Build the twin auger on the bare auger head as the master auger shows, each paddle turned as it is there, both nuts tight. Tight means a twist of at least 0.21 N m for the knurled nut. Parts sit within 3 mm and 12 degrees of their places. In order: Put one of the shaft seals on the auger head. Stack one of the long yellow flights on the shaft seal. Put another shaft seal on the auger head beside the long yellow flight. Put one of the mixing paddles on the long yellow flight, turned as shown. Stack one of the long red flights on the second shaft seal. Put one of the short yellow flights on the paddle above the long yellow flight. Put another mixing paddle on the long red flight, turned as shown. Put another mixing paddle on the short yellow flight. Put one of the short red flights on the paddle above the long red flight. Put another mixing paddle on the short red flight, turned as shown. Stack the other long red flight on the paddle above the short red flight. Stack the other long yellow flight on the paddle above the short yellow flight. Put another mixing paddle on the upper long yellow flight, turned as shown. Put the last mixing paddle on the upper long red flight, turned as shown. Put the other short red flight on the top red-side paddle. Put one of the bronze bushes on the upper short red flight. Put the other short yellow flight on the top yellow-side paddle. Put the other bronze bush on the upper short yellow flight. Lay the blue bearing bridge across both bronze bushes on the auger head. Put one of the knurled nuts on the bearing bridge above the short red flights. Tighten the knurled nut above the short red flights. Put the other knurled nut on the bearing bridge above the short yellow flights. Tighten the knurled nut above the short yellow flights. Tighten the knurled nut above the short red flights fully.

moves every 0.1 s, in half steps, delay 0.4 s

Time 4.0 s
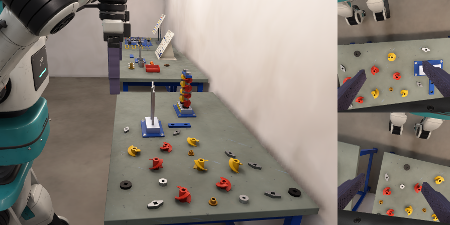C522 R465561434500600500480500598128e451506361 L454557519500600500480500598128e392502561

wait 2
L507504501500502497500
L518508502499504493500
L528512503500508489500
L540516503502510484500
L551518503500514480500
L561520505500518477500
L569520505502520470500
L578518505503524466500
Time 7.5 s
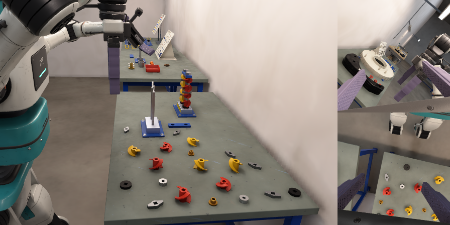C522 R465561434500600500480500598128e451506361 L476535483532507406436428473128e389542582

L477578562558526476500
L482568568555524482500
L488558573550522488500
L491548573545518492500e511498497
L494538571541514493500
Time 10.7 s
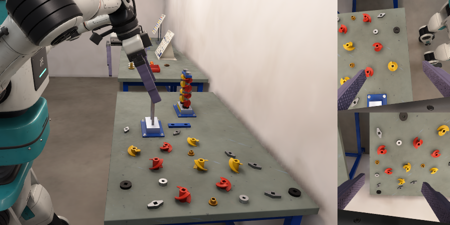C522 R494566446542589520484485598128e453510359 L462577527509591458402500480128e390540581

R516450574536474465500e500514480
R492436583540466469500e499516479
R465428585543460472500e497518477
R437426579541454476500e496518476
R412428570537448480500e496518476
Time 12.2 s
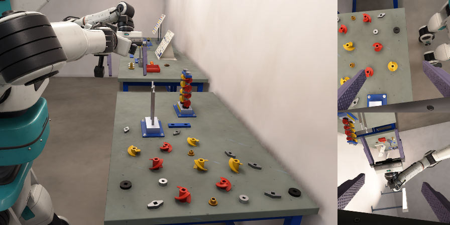C522 R456536485495512599405468499128e451522344 L462577527509591458402500480128e390540581

R544574434482474422500e489520480
R560580427477476425500e487518479
R573582417471480430500e486516480
R583578410468484436500e487516484
R590572403462486442500e487512484
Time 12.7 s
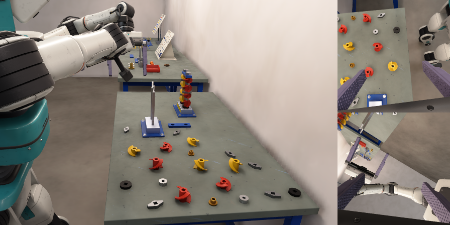C522 R451551468473538589417538459128e448529337 L462577527509591458402500480128e390540581

R593566395459490447500e486514483
R594558388458492452500e486516483
R593548383456496459500e489510489
R586538382456498464500e489510489
R577528382459500470500
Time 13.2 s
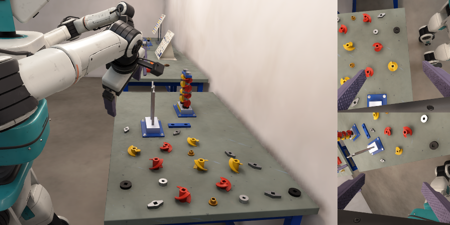C522 R470571446490570571456561434128e445534331 L462577527509591458402500480128e390540581

R567520383461502474500
R559512386462504478500
R548506394463504483500
R539502403468506487500e494510494
R532500413470506490500e496510496
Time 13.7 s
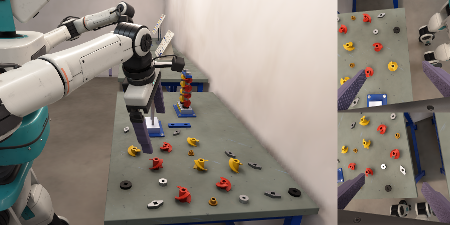C522 R496584410520591535481539410128e441538327 L462577527509591458402500480128e390540581

R525498422475506491500e496508496
R517494435480506494500
R512496446483506497500
R509498460486504497500
R506498475492502497500
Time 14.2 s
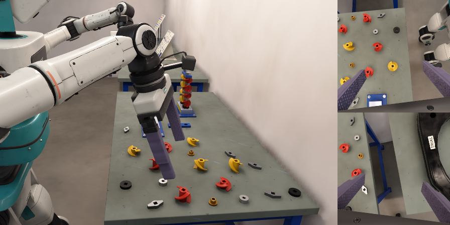C522 R508586383534594505481512403128e438541325 L462577527509591458402500480128e390540581

R502498487
hold
hold
hold
hold
